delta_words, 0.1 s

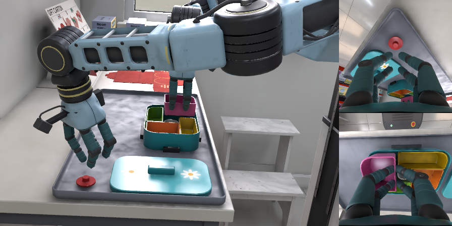R 47 341 960, -1 100 5, 1 5 -100, 0, tips 18 -7 130, 19 6 130, -19 6 131, -19 -6 131. L -127 357 683, 18 97 19, -72 0 70, 11, tips 19 13 131, 19 -13 131, -19 -14 131, -19 14 131. Base. Camera 422, 2 36 93, 100 -6 0

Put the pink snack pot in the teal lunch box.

R down 11 away 1t500516492i500472481m500472481r500529481 L right 0 open 1i500500500m500500500r500500500 B500500500
